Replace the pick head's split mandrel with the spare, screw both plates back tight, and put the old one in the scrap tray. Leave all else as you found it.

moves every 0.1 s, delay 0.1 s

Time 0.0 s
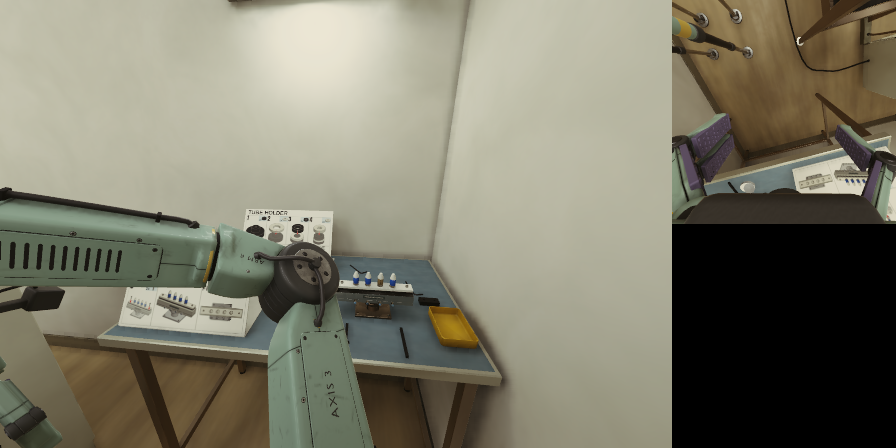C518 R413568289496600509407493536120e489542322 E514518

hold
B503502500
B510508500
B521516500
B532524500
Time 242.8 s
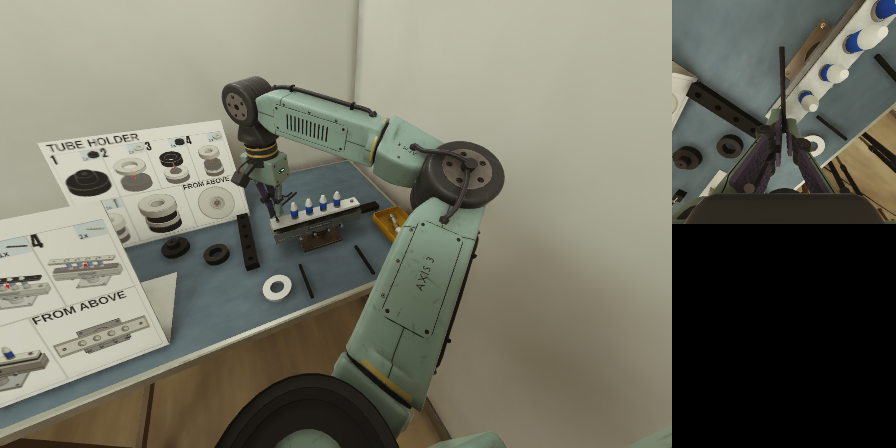C543 R466585362500600501588500453004e544540319 E484543

R500502502499488500500
R500502502500487500500
R500502501501492500500
hold
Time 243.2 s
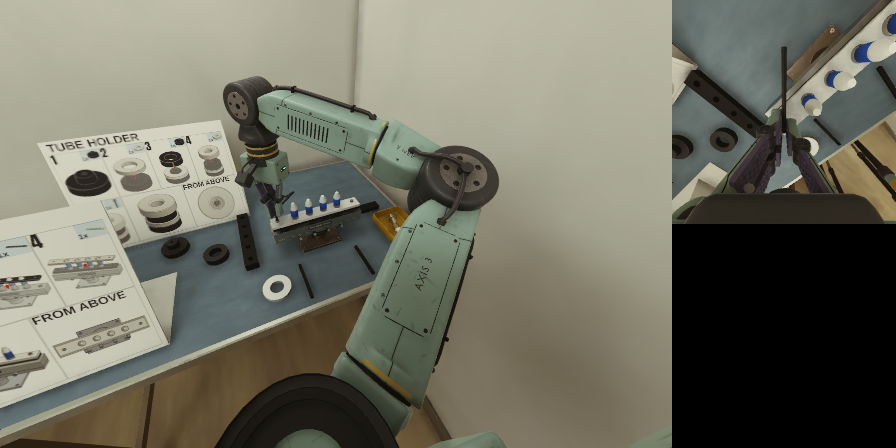C543 R466585362500600499594500466004e544543320 E484543

hold
R501501501
R500499501500499500500
R500497501500493500500
R500495500500484500500e498500501
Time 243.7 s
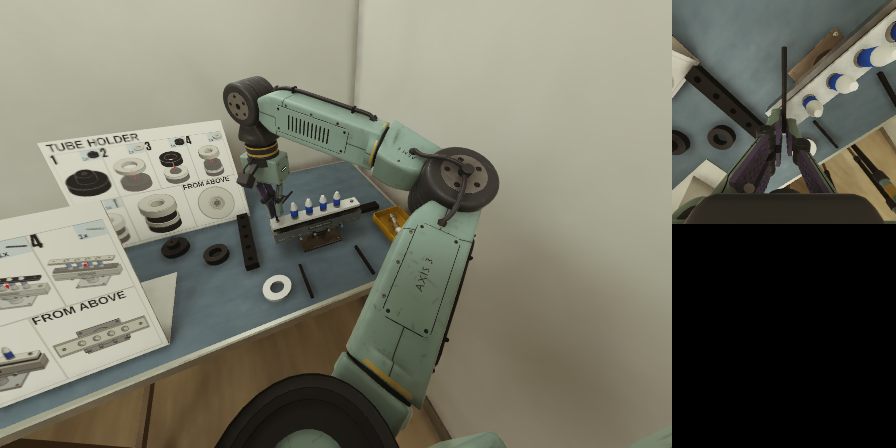C543 R466585362500600500595500469004e544543320 E484543

R499495500500471500500e498504503
R498497499500459500500e498509505
R498499498500452499500
R498500497501449499500e498512506
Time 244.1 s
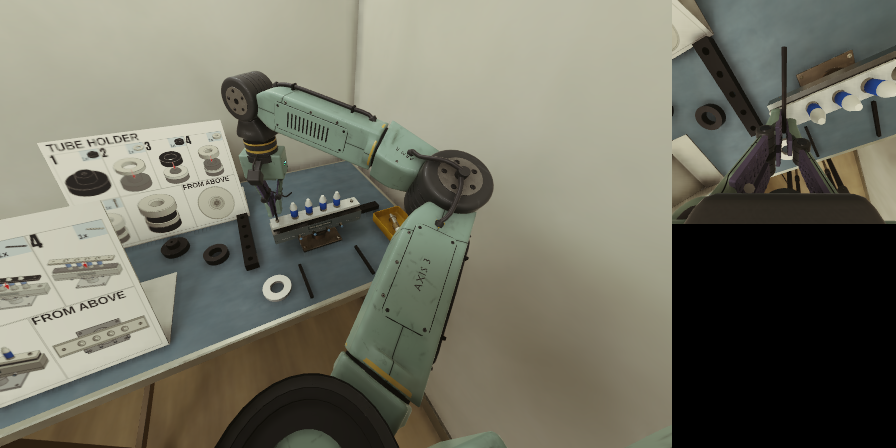C543 R466583362499600500600501508004e543545321 E484543

R498500498500446500500e499501501
R497500498500447500500e499500501
R498500498500446500500e500495498
R498500498500447500500e499499500
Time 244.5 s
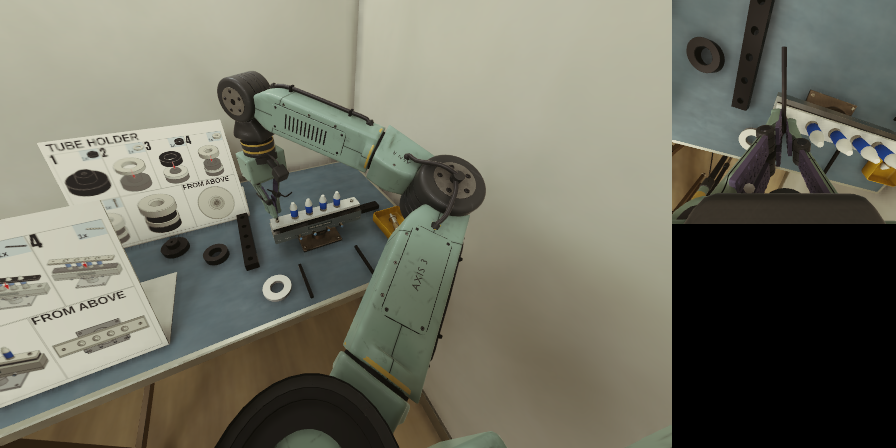C543 R465583361500600500567500574004e543547323 E484543

R498499498500450500500e499504502
R498500499500453500500e499499500
R498500499500465500500e500495498
R499500499500477500500
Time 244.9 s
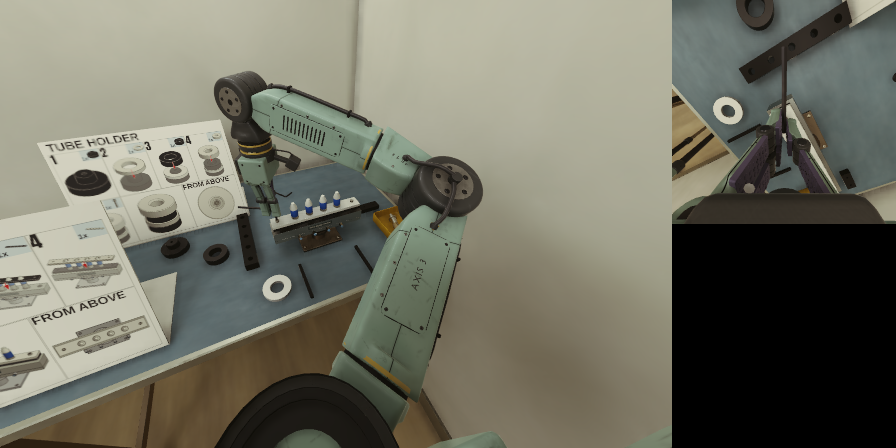C543 R464583360500600500501500600004e542547323 E484543

R500500499500489500500
hold
hold
R500499500500500500500
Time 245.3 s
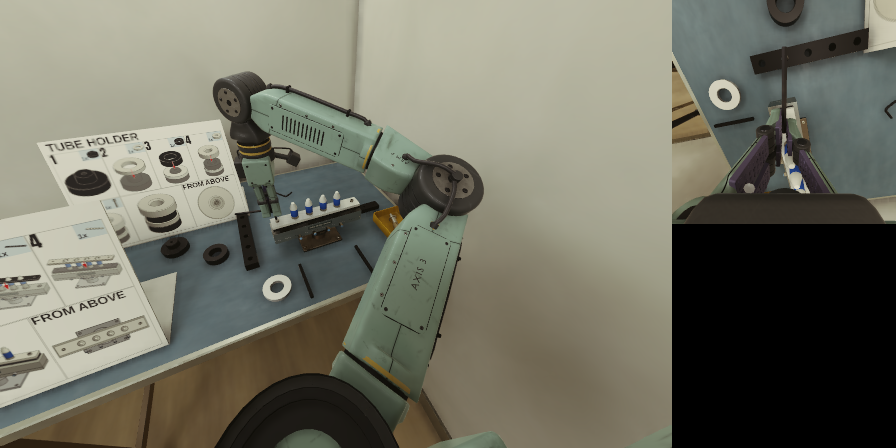C543 R464583359500600500480500598004e542547323 E484543

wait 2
R500501500500499500500
R499502500500498500500
R499503500500496500500
R500504500500494500500
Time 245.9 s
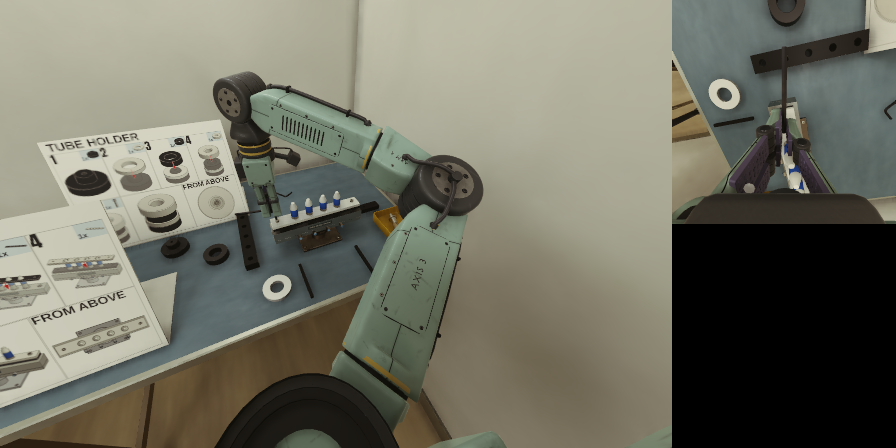C543 R464583360500600500479500598004e542547323 E484543

R500504500500493500500
R500504500500493500500
R500505500500494500500e502501499
hold
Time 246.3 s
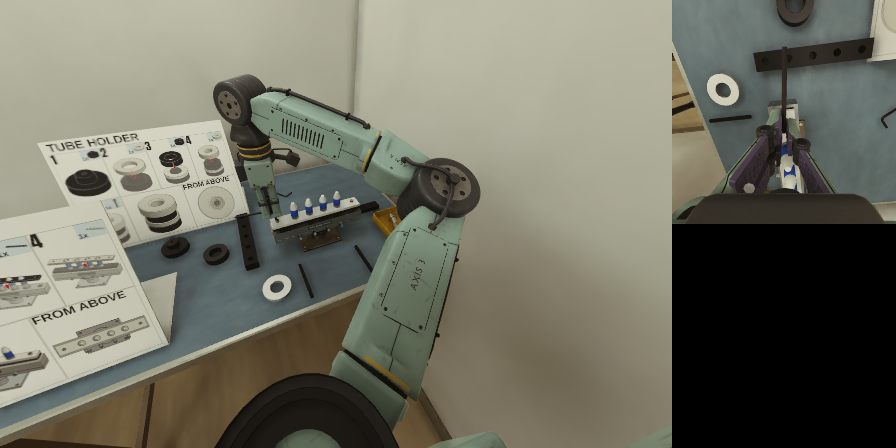C543 R463584360500600500470500595004e542549324 E484543

R500505500499498500500
R500505500499499500500
hold
hold
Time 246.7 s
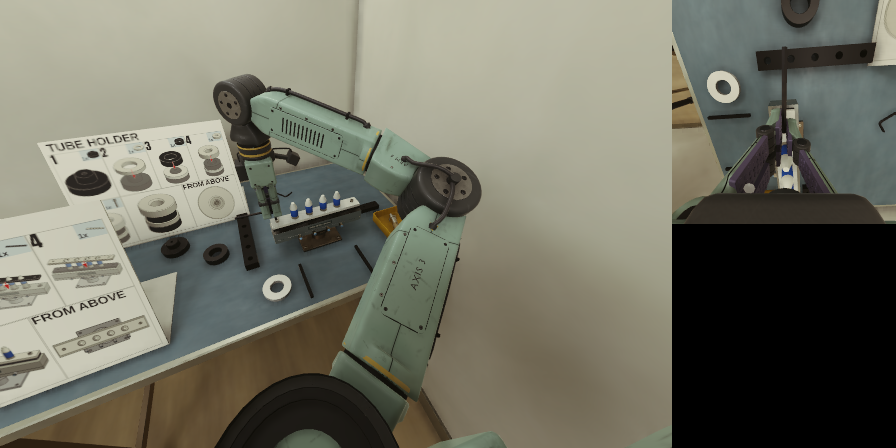C543 R463584360500600500466500594004e542548323 E484543

R500505501500508500500
R500505501500516500500
R500505501499520500500
R500505502499521500500e501495498
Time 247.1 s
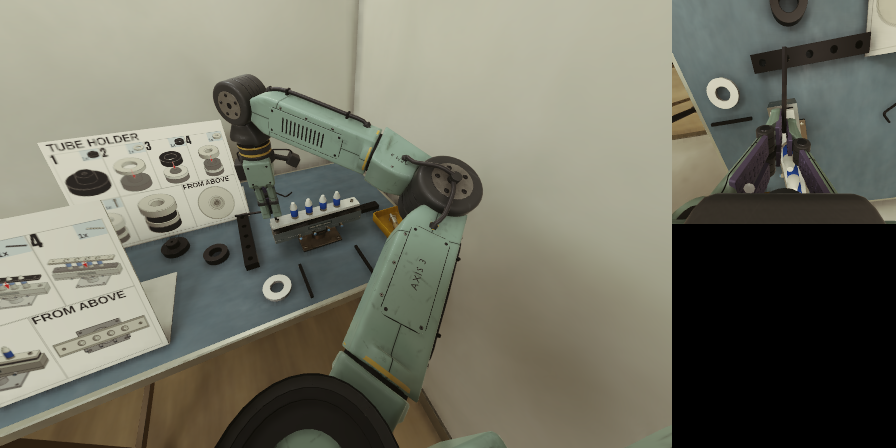C543 R463584360500600501480499598004e542547323 E484543

R500505502500521500500e501494497
R500505502500521500500e502495497
R501505502500521500500e502496497
R501505502499521500500e501494497
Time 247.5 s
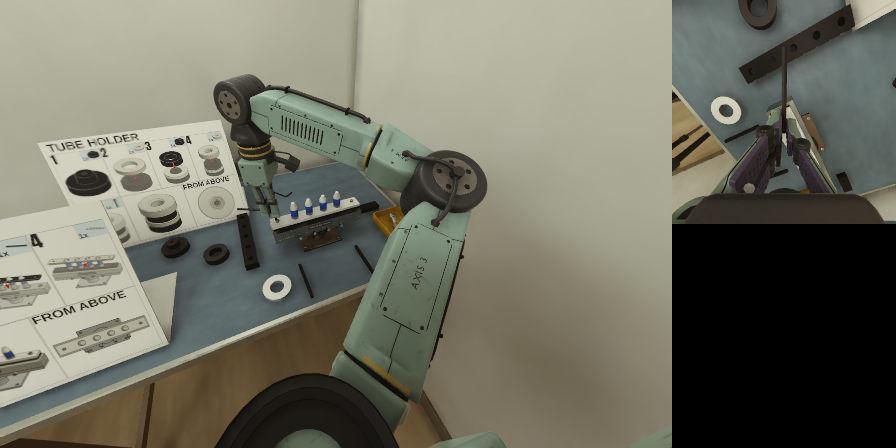C543 R463584360500600500509500600004e542545322 E484543

R501505502500521500500
R501505502500521500500
R501505502500520500500
R501505502500521500500
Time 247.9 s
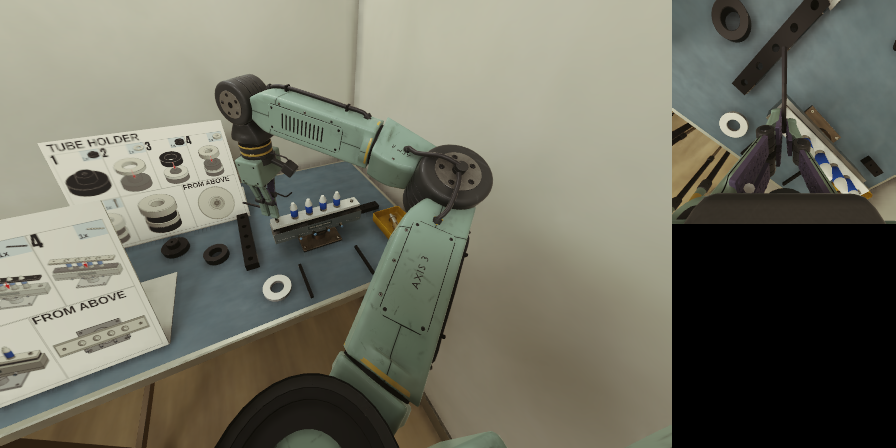C543 R464584361500600500537500593004e542542321 E484543

R501505502500521500500
R501505502500521500500e501493496
R501505502500521500500e500492496
R502505502500521500500e501493496
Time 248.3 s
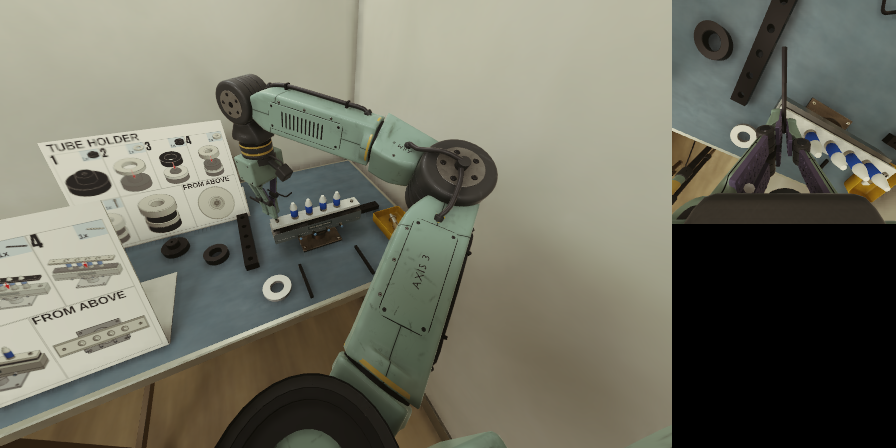C543 R464584361500600500562500578004e542540320 E484543

R502505502500521500500e501500499
R502505502500521500500e501509504
R502505502500521500500e501508504
R502505502500521500500e501501500
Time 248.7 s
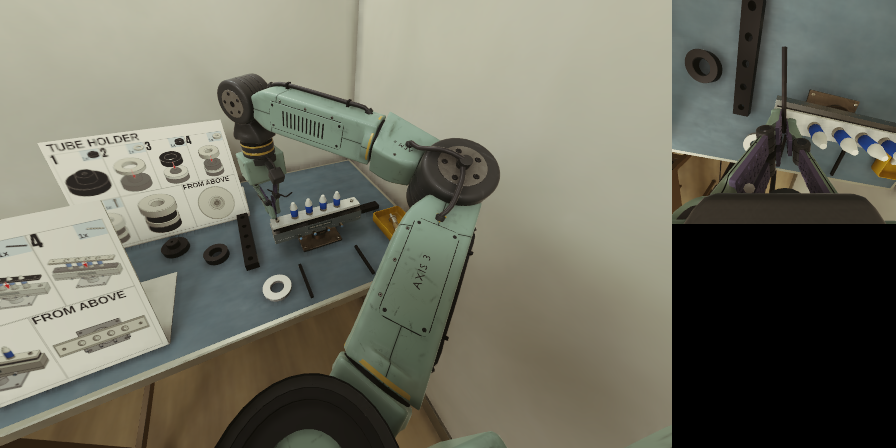C543 R464584362500600500582500557004e543540319 E484543

R502505501500521500500e501496497
R502505501500521500500e501495497
R502505501500521500500e500495497
R502505501500521499500e501503501
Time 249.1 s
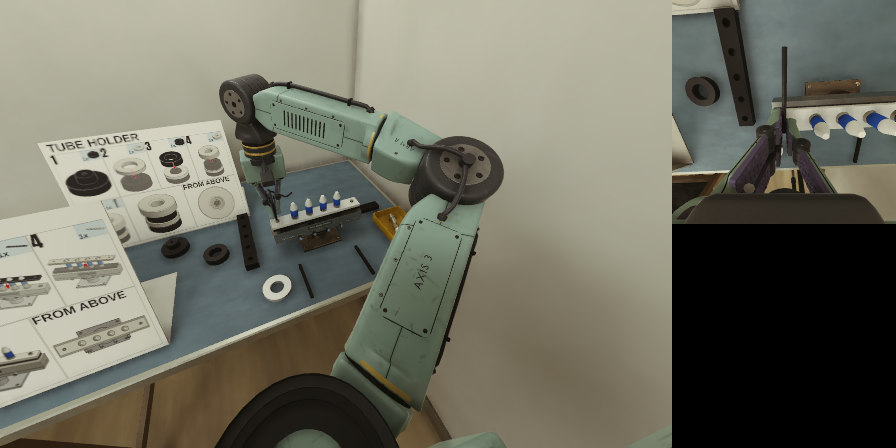C543 R465584362499600500595501531004e543539319 E484543

R502505501499521499500e501510504
R502505501499521500500
R501504501500521500500
R501504501501521500500
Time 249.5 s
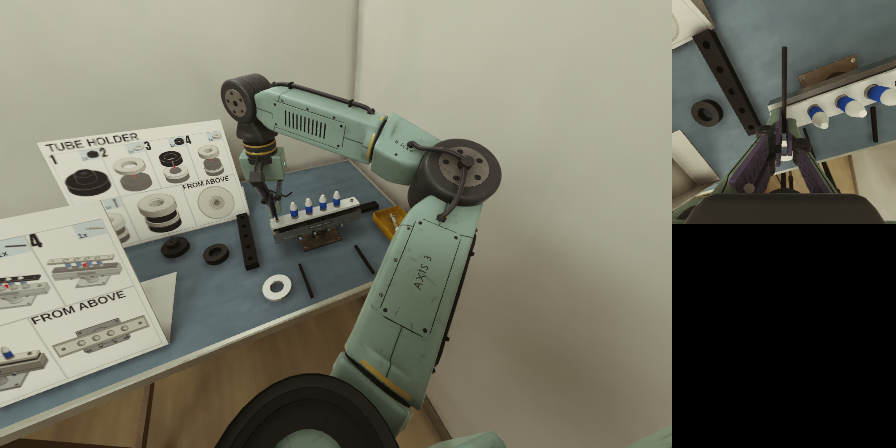C543 R465584362500600499600500502004e543540319 E484543

R501504501501520500500
R501504501500521500500e502501500
R501504501500521500500e502508503
R501504501500519500500
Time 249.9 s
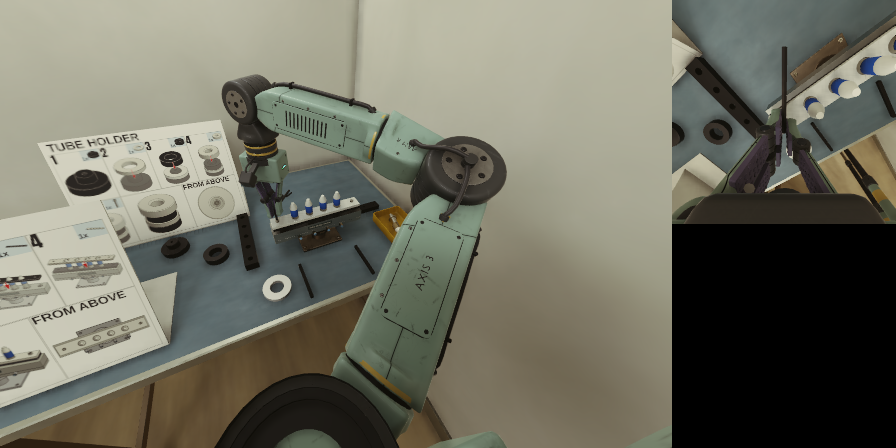C543 R466585362500600500596500473004e543539318 E484543

R501502501500513500500
hold
hold
hold
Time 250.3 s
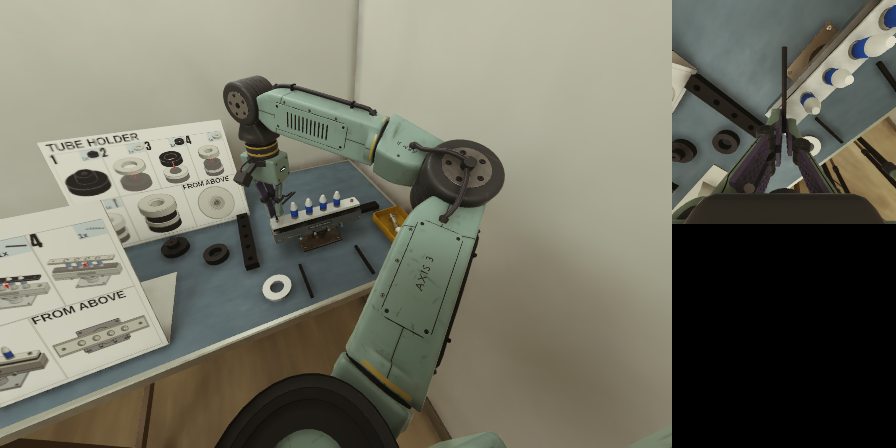C543 R466585362500600499591500459004e544540319 E484543

R500502501501495500500
R500502501501489500500
R500502502501486500500
R499502502500487500500
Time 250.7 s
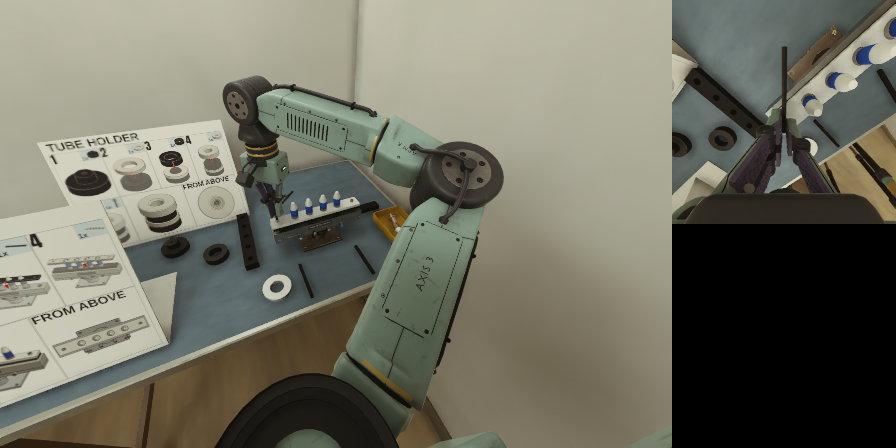C543 R466585362500600500595500469004e544540319 E484543

R500502502500492500500
R500502501
hold
hold
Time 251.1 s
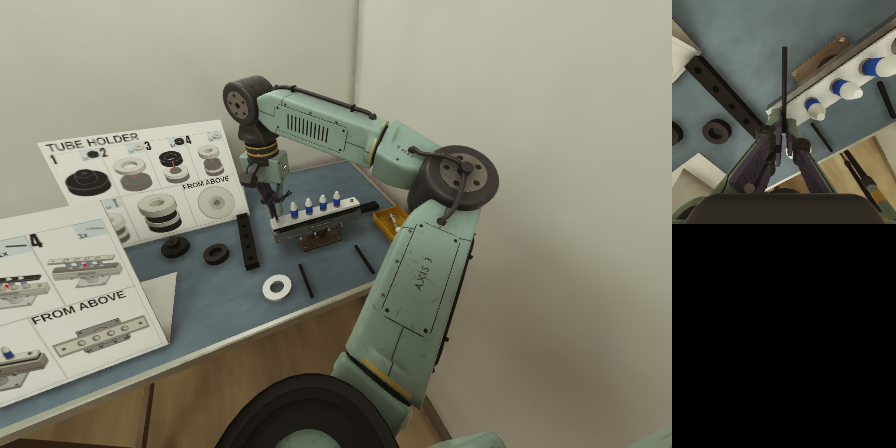C543 R466585362500600500598500478004e544542320 E484543

R500500501
R500499501500499500500
R500496501500493500500
R499494501501484500500
R499493500501470500500e498503503
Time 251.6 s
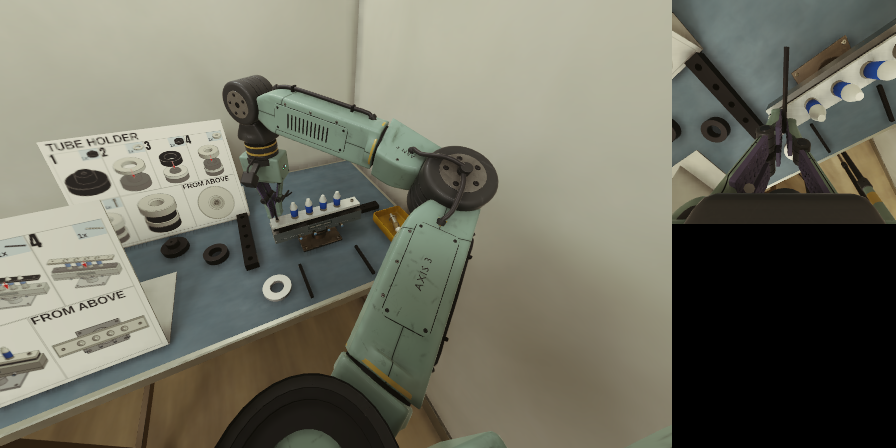C543 R466585362500600499599500484004e544542320 E484543

R499493499501457500500e497506505
R499493498500449499500e496510507
R499493497500446499500e496508506
R499493497500445499500e497498501
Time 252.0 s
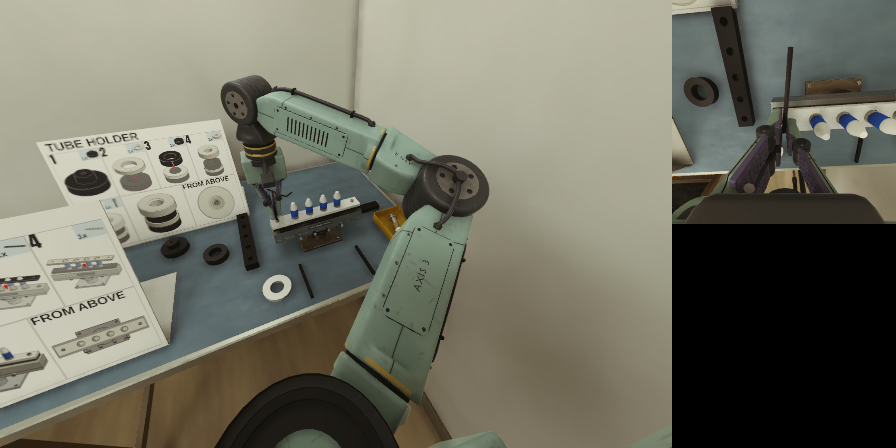C543 R465585361499600500591501542004e544546321 E484543

R499493497500445500500e497499501
R499493496500445500500e497496500
R499493496500447499500e497495500
R499493496501449499500e498499501
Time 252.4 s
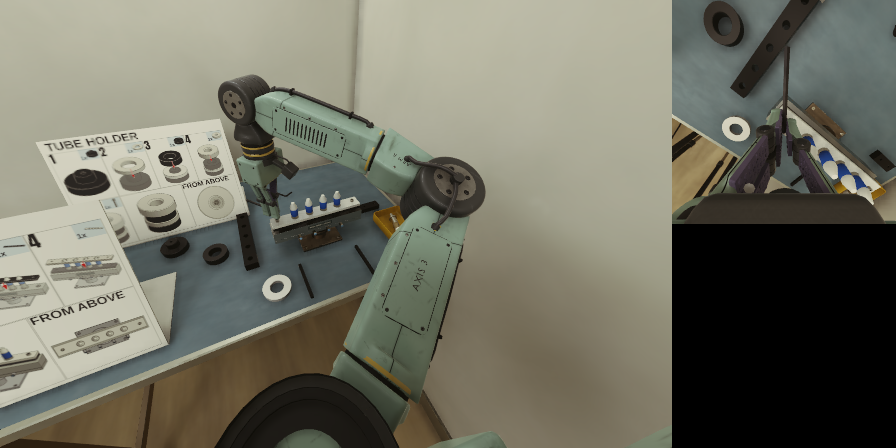C543 R464585360499600500534501594004e543548322 E484543

R498496497500454500500e498495499
R498501499500465500500e500495498
R499501500500478500500
R500500499500488500500
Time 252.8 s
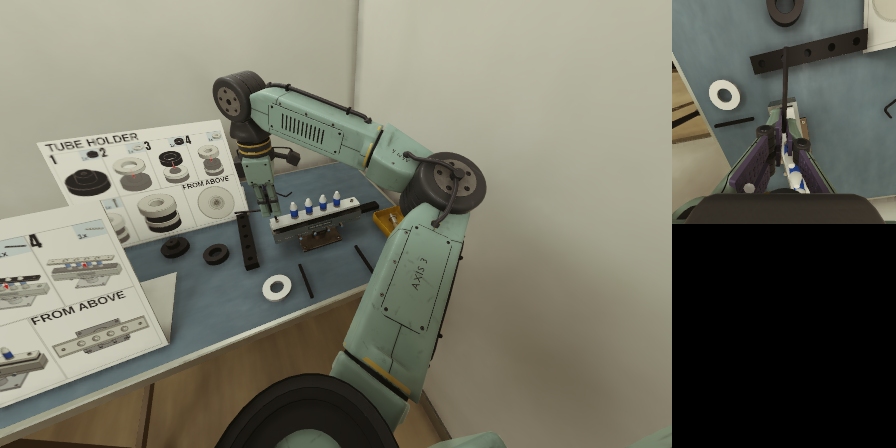C543 R464583359500600500476500597004e542546322 E484543

hold
hold
hold
R500501500500500500500
R500502500500498500500
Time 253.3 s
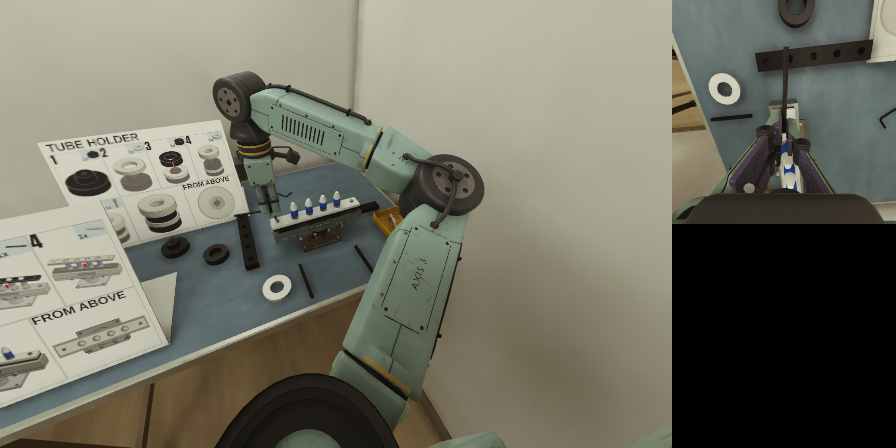C543 R464583359500600500470500595004e542547323 E484543

R500503500500496500500
R500504500500494500500
R500504500500493500500
R500504500500493500500e501502500
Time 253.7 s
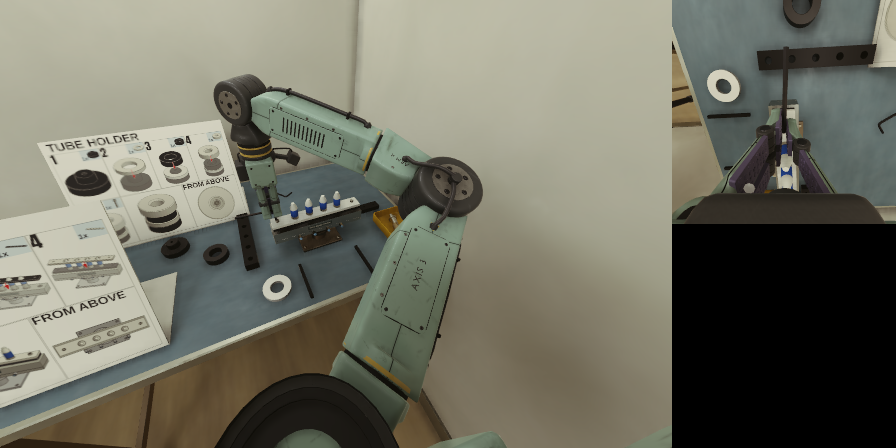C543 R464584359500600500464500593004e542548323 E484543

R500505500500495500500e502501499
R500506500500497500500
R500506500499498500500
hold
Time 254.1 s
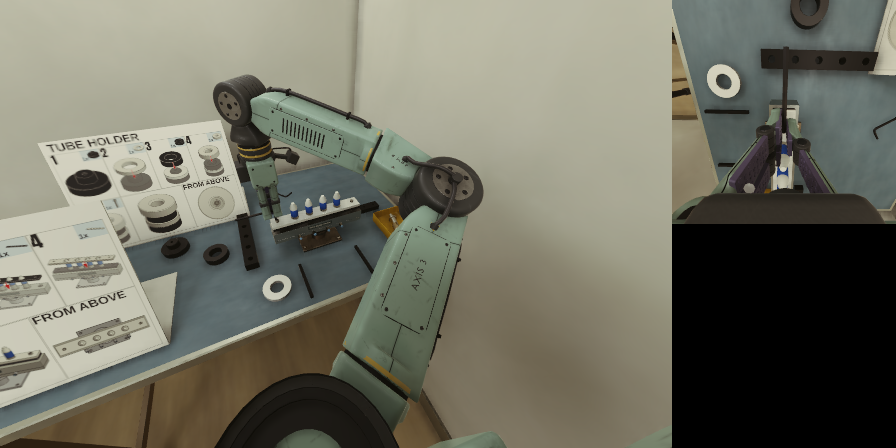C543 R464584359500600501458499591004e543548323 E484543

hold
R500506501500508500500
R500506501500516500500
R500506501499520500500
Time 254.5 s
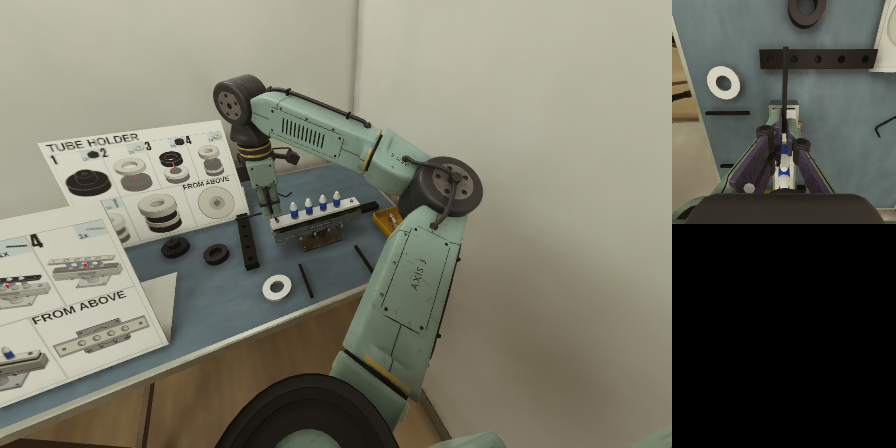C543 R464584360500600501464499593004e542548323 E484543

R500506502499521500500e502495497
R500506502499521500500e501494497
R500506501500521500500e501495497
R500506501500521500500e501496498
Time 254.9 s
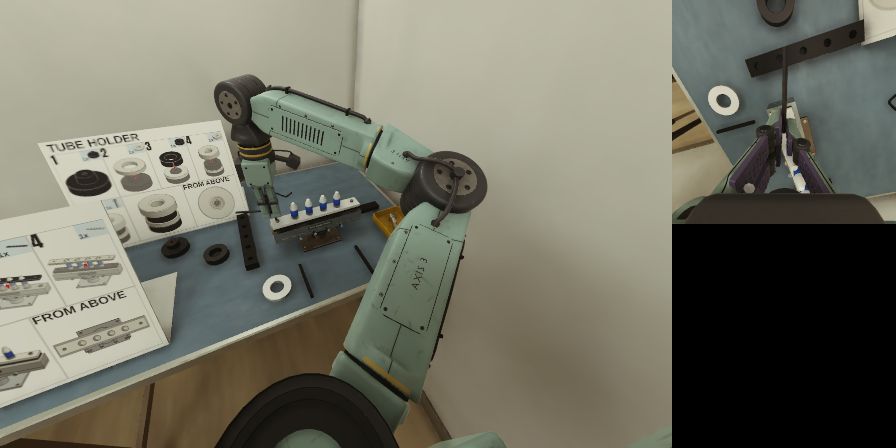C543 R463584360500600500492500600004e542545322 E484543

R500506501499521500500e501496498
R500506502499521500500e500495498
R500506502500521500500e501496497
R501506502500520500500e502496497
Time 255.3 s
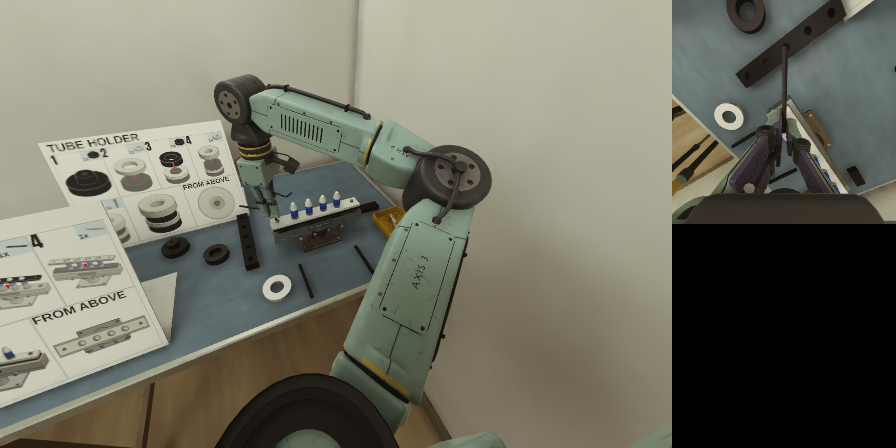C543 R463584361500600500521500598004e542543321 E484543

R501506502500521500500e502496497
R501506502499521500500e501495497
R501506502500521500500
R501506502500521500500
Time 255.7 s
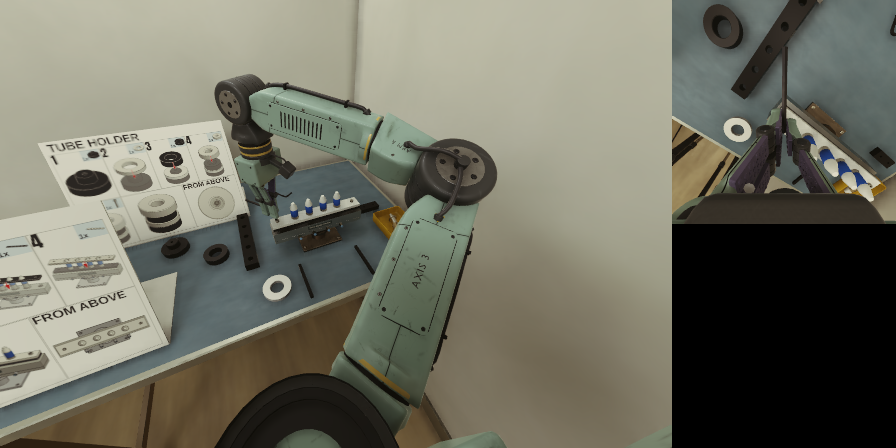C543 R464584361500600500548500588004e542540320 E484543

R502506502500521500500
R502506503500521500500e502507502
R502506502500521500500e502510504
R501506502500521500500e502504501
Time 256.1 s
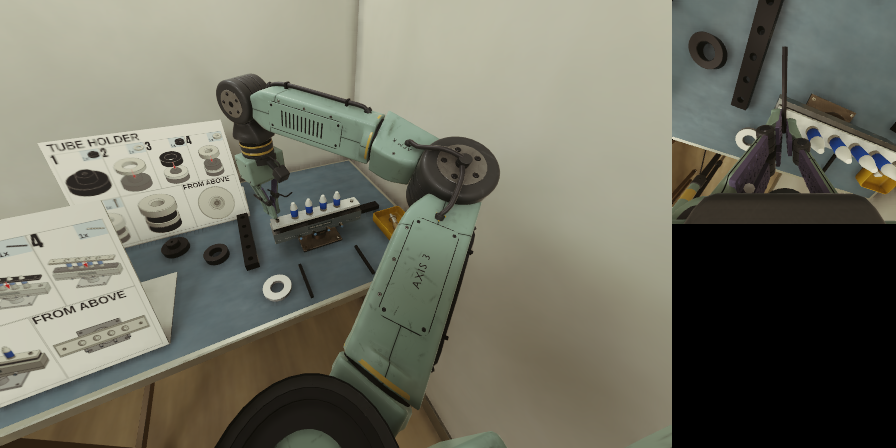C543 R464584361500600500571500570004e542539319 E484543

R501506502500521500500e502498498
R502506502500521500500e502496497
R502506502500521500500e502495496
R502506502500521500500e502499498
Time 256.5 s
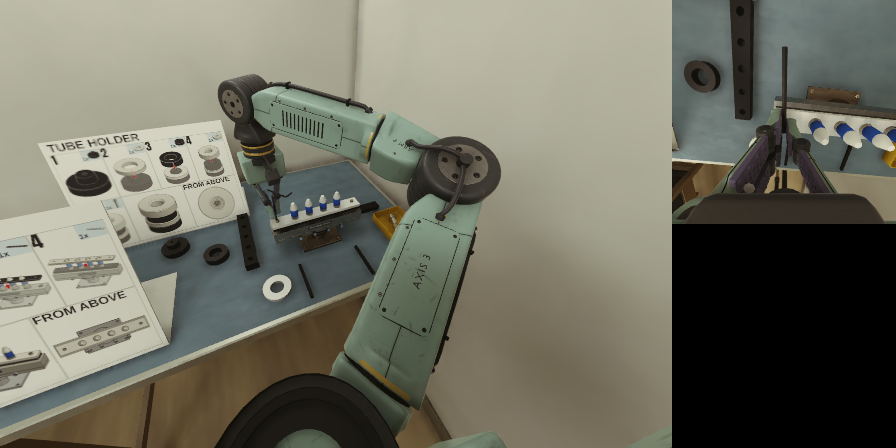C543 R464584362500600500589500546004e542539319 E484543

R502506501500521500500e502509503
R502506501500521500500e502509503
R502506501500521500500
R502506501500521499500
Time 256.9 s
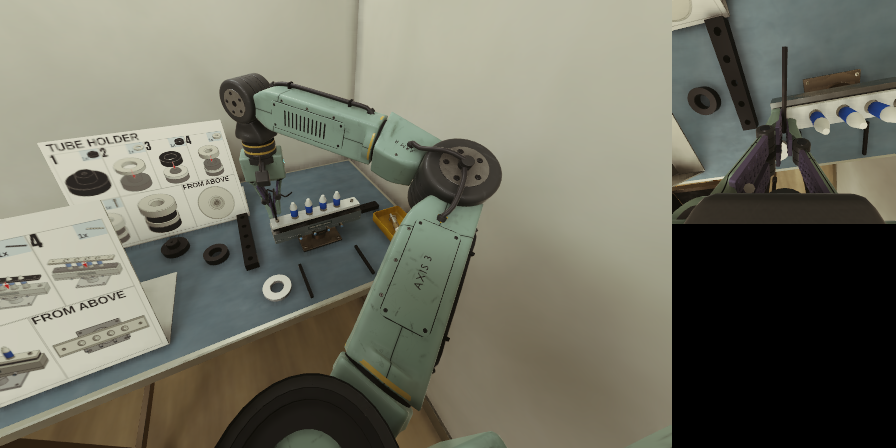C543 R465584362499600500598501519004e543540319 E484543

R502506501500521499500
R502505501500521500500
R501505501500521500500e502507503
R501505501500521500500e502508503
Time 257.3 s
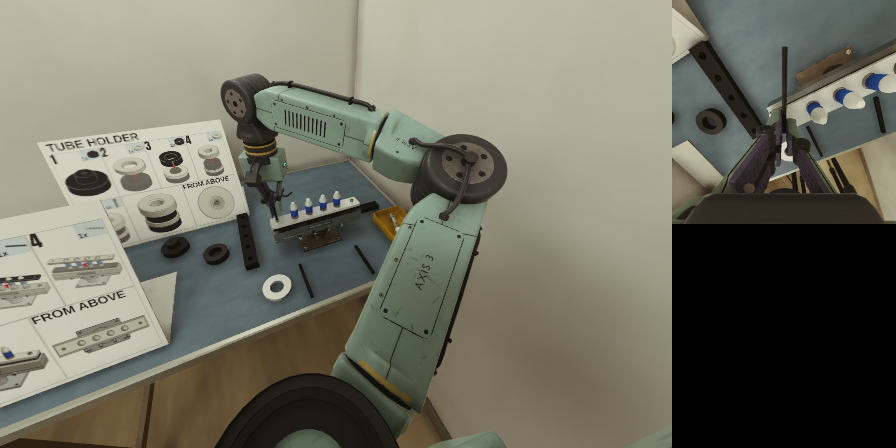C543 R466584362500600500600500490004e543538318 E484543

R501505501500519500500
R501502501500512500500
hold
hold
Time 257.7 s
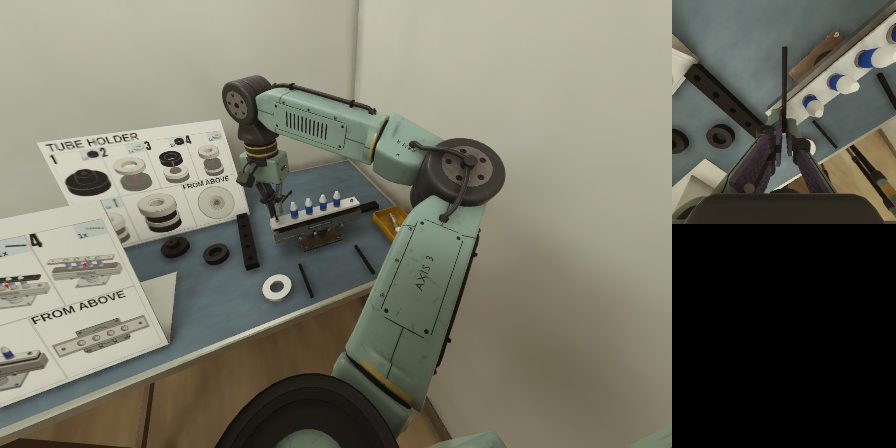C543 R466585362500600500595500469004e544539318 E484543

R500502501501495500500
R500502501501490500500
R500502502500487500500
R499502502500487500500
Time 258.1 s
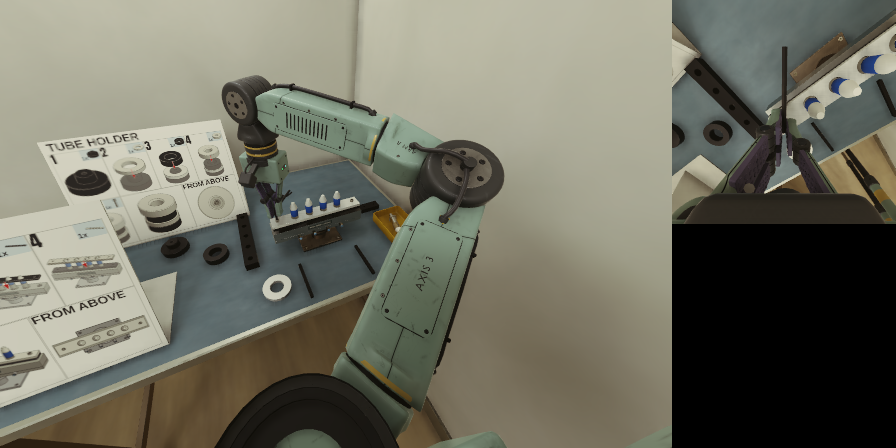C543 R466585362500600500598500478004e544540319 E484543

R500502502500492500500
hold
R500502501501499500500
hold
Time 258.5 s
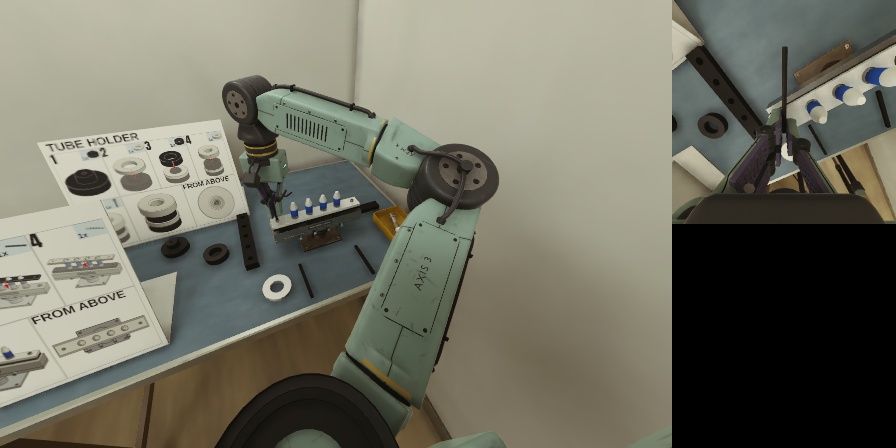C543 R466585362500600499599500488004e544542320 E484543

hold
R500501502
R500499502500499500500
R500497501500493500500
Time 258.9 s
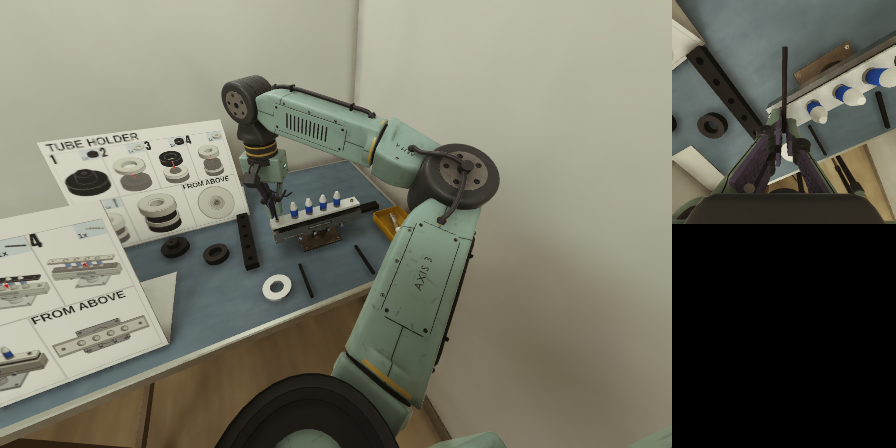C543 R466585362500600500599500488004e544541320 E484543

R500495501501485500500
R499494500501471500500e499504503
R499493499501459500500e498507505
R499493498500450500500e498511506
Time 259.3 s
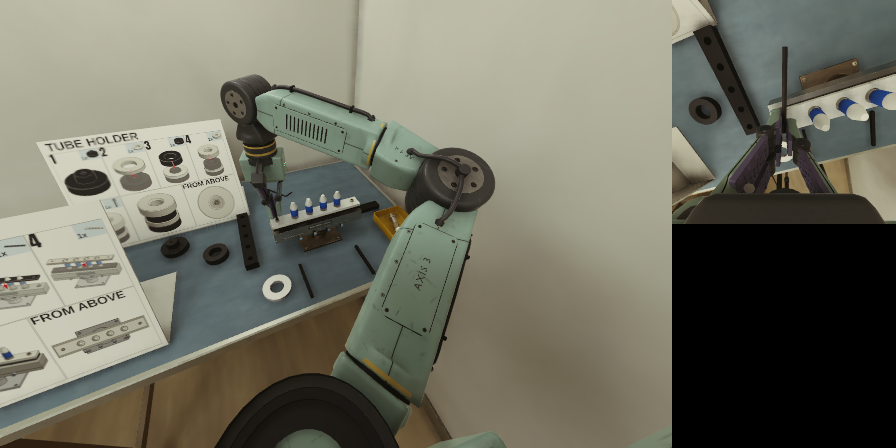C543 R465585361500600500598500518004e544543320 E484543

R499497497500447500500e498514507
R498501498500446500500e499503502
R498501498500447500500e499499500
R498500497500447500500e499502501
